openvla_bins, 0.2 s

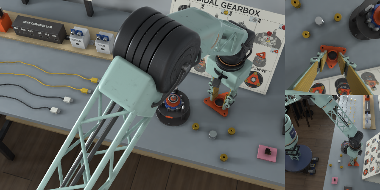R 283 15 1338, 6 51 86, -71 -58 39, 42. Camera 1204, -6 -51 -86

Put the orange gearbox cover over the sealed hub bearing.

125 118 112 128 124 121 46
